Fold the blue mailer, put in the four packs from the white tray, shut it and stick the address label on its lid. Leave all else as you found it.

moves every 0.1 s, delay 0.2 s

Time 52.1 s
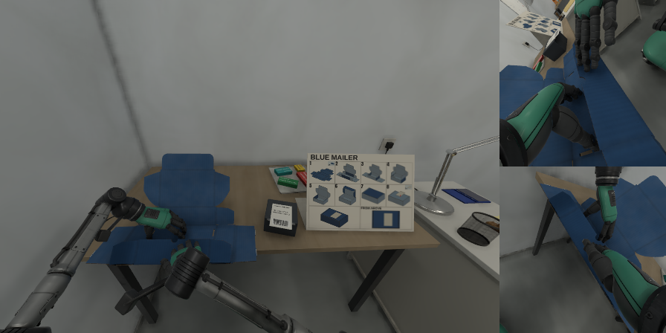C530 R455632312500600499448501586028t555604574i526642599m506651604r481648593l460623586e545607265 L423635350501599512401503489096t514511623i521395624m503396625r487395621l473399604e411592263

R500504505m496503496 Lt501487503i500504501m501503501
Rr500499501l500502498 Lt501491502i500502501m501502501
Rm496503496l500502498 Lt501494502i500501500
Rm495503496 Lt501495501m501501501
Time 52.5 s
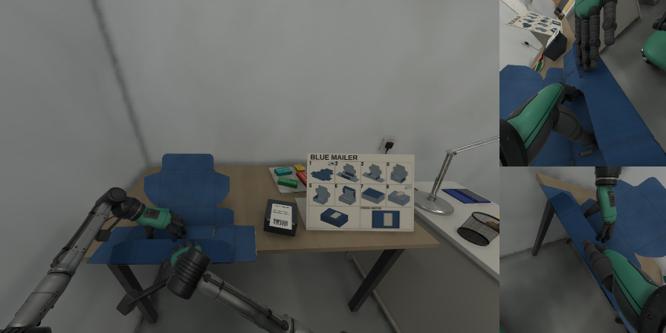C530 R455632312500600499448501585028t555604574i526642599m506652603r482645597l460623585e545607265 L423635350501599512401502489096t514509624i521397625m503396625r487395621l473399604e411592263

Lt501496501i500501500
R500502503498501499500 Lt501497501i500500501
R501496490501501501500m494502497l500499500 Lt501497501m501500501
R501491475505501503500m494502498 Lt501498501
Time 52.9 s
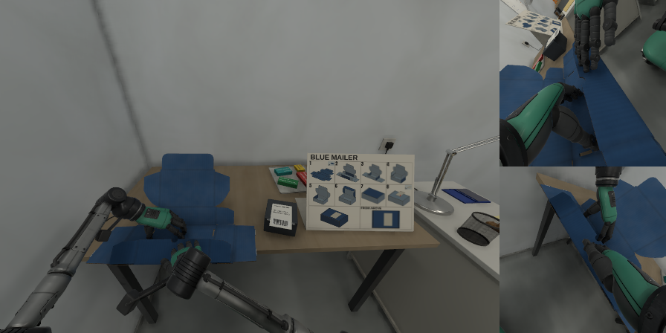C530 R455632312500600499447501585029t555604574i526642599m506653602r482645597l460624584e545607265 L424635349501599512401502489096t514511623i521397625m503396624r487395621l473399604e411592263

R501495462506501504500m496501499l500499501
R502503458506501503500 Lt501496501
R509501459503503502500m500499501e515510480
R517493463500505500500m502498502e514507483 Lt501497501
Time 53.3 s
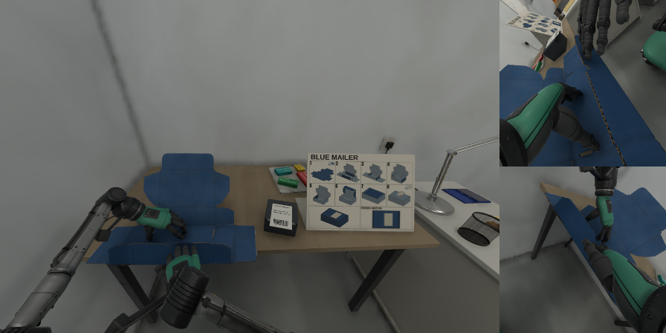C530 R455630301495600506448492585030t555604574i526642599m501656599r482645597l460623584e550611257 L424635349501599512401503489096t514511623i521398625m503397624r487395621l473399604e411592263

R525484468497507499500m504498502e511505486 Lt501498501
R528480472496508498500m503499502 Li500499500
R520486483
R508494494
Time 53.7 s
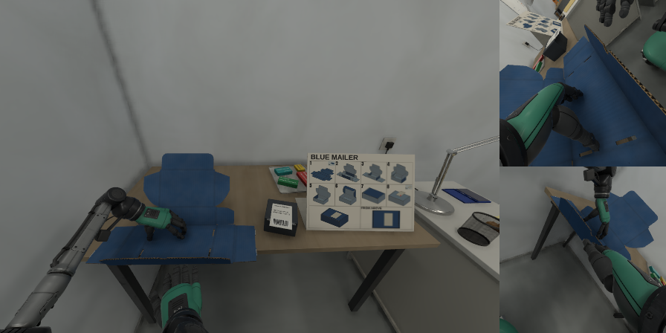C530 R463626286495600508455491589029t555604574i526642599m503654601r482645597l460623585e555614251 L424635349501599512401503489096t514511623i521398625m503397624r487395621l473399604e411592263

Lt501498501
hold
Ri500502498
Ri500503496
